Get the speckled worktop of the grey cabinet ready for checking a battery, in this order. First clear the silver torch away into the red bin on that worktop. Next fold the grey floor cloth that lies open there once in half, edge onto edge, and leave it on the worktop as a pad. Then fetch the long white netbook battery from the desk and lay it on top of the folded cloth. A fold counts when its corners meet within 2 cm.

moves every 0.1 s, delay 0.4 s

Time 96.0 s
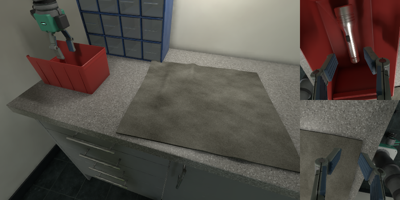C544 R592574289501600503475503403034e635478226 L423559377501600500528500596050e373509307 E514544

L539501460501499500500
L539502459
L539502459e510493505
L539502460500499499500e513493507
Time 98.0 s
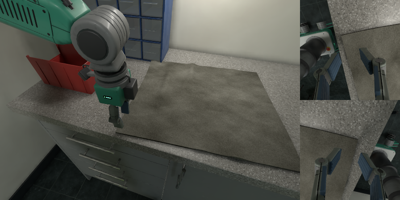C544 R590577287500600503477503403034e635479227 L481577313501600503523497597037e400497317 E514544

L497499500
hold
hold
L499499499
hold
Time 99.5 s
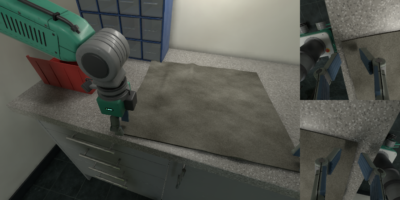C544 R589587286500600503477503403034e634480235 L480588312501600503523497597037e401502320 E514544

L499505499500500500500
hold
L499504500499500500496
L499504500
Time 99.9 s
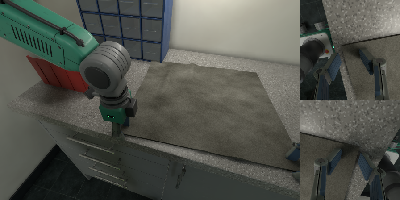C544 R589591287501600504477504403034e633481238 L480591312501600504523496597037e403503321 E514544

hold
hold
hold
hold
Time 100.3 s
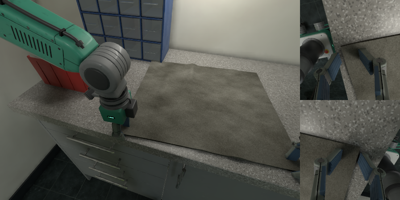C544 R589591287501600504477504403033e633481239 L480591312502600504523495597036e402503322 E514544

R500503500499500500493 L499503502499499501490
R500502502499500500490 L500503503499499501483
R501502503500500500490 L500502505
R501502504500500500490 L500502506500500500476
R501502504500500500490 L500502505
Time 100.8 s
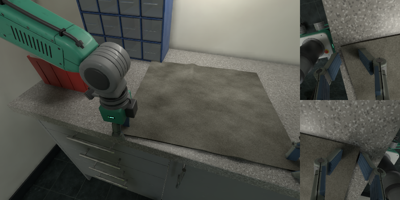C544 R589591287501600504477504403034e633481239 L480591312501600504523496597037e403503322 E514544

R501502504500500500490 L500502504499500500490
R501501504500500500490 L500503504499500500491
R501502504499500500490 L500503505500500500492
R501502504499500500491 L500503505500499500491
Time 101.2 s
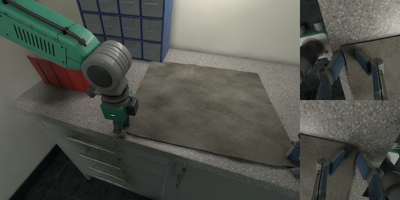C544 R590591289501600504477504403025e633481239 L481591314501600504523496597018e403503322 E514544

R501501503500500500491 L500502505500499500491
L499503503499500501494
R500500501 L499502501499500501494
R500499501 L499501501500500500494
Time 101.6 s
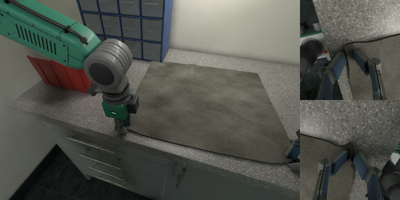C544 R590591290501600503477503403016e632482241 L481591316502600504523496597012e403504322 E514544

R500496502 L499498502500500500500
R500492502499500500494 L499494503e498502500
R501487503500500500495 L499490504
R501484505 L500485505
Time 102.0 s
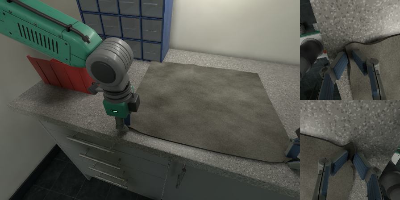C544 R590591291500600504477504403009e632482240 L481590316501600504523496597009e403504322 E514544

R500482505 L500482505
R500483504e502499496 L500483504
R500485503499500500490e502500497 L500485504500500500490
R500489502e500500499 L500489503
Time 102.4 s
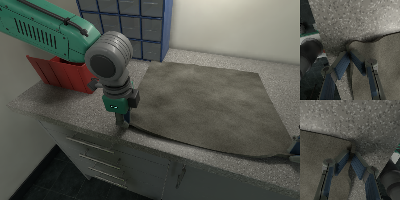C544 R591586292500600504477504403004e633481237 L481586318501600503523496597005e401502320 E514544

R500493501500500499500 L500493501
R500496500
hold
hold
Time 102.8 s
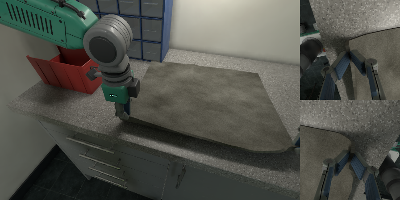C544 R591581294500600503477503403004e633480235 L482581320501600503523497597005e400500319 E514544

hold
R499498499
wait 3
R500494503 L499494502
R501489507501500500500 L500488505501500500500
R502481513502500500500 L502480510502500500500
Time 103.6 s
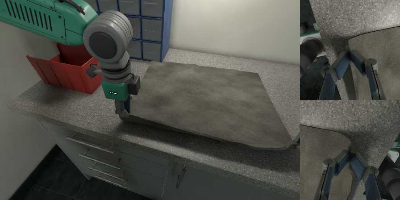C544 R591580294501600503477504403004e633479235 L482580320501600503523497597004e401500319 E514544

R504473518502500500500 L503474514503500499500e499493496
R505466524503500499500 L504467518503500499500e499493496
R506463529503500499500 L504463522503500499500e501491495
R507465532503500499500 L505464526504500499500e503491496
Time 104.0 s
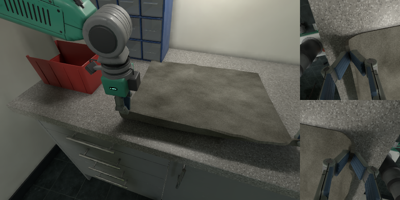C544 R592576298501600505477505403004e632479234 L482575322501600505523495597004e400498317 E514544

R507468534504500499500 L506468530504500499500e507494499
R508472538504500499500 L508473535504500500500e511496502
R509477541504500499500 L509478539504500499500e514498504
R510482543504500498500 L509483542504500499500e516501505
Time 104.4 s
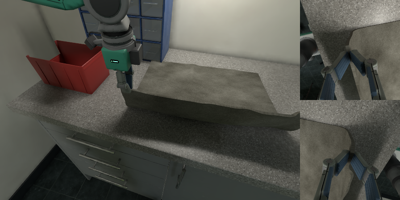C544 R595561310502600509477509403004e630477235 L485561332503600509523490597004e400494315 E514544

R510487543505500498500 L509487543505500499500e518503507
R509494543506500498500 L509494544506500499500e518506508
R510501543507500498500 L510502544507500498500e518508509
R510511543507500498500 L510512543508500498500e518512510
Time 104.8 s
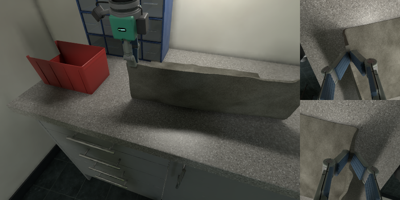C544 R599551328503599514478514404004e626477243 L489551349504599514523486596004e405493316 E514544

R509517542507500499500 L509517542509500498500e517515511
R509523540506500499500 L509523539509500498500e515518511
R508525537506500498500 L508526536510500497500e514518511
R507526531505500498500 L507526531509500497500e512518510
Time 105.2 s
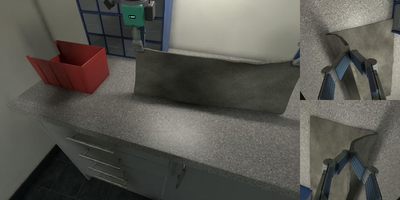C544 R603552347505598521478522405004e621481254 L493552368505597522522477595004e413496320 E514544

R506523525504500499500 L505523525508500498500e510516508
R504517517 L503517517507500499500e508513506
R502510510 L502511510505500499500
R500503504
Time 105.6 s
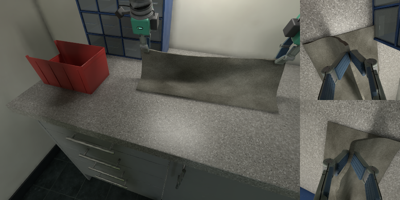C544 R607563363507596528479528407004e618490266 L497563384508594533521466592004e418502324 E514544

L499500499
hold
hold
hold
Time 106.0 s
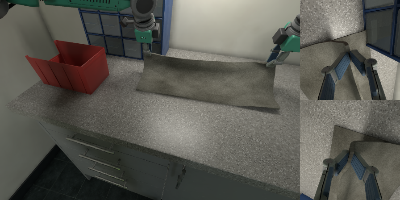C544 R608569369507595529479530407004e617495271 L498569390509591539521460589004e420506325 E514544

R500499499501500500500
L500499500
R501501501 L501502503501500499500
R502505504 L502507508503500499500
R504512509501500499500 L505514515505500499500
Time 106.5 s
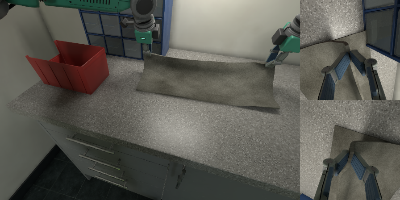C544 R608569369507595530479531407004e617495271 L498569390509591539521459589004e420506325 E514544

R505516513502500499500 L507518520507500498500
R507519515503500499500 L507521522508500498500
R506519515 L506521521507500498500
R504517512 L505517516505500499500e513520506
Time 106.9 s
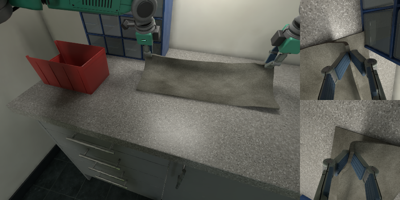C544 R609572371507595531479531407004e616498273 L499573394510590543521456587004e423508326 E514544

R503514510 L503514511503500499500
R502510507 L502511507
R500508504 L501507504
R499505503501500500500 L500504502
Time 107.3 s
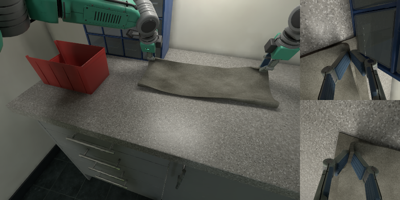C544 R612581378508594532479533408004e614505278 L502582403512586550519448583004e427514328 E514544

R500504502 L499504502
R500501501
R500499500500500500510 L499502501500500500510
R499498499500500500505 L499500500500500500504
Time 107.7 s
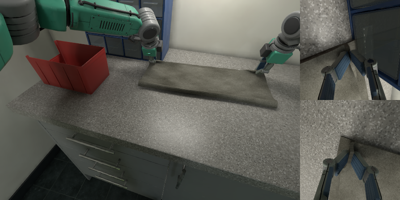C544 R613585381508594533479534408004e613510281 L503585405513585552519447583004e429517329 E514544

R499498499500500500511 L498499499500500500508
R500497499 L498497499
R499496498501500500519 L498496497499499500509
R499495498 L498495495
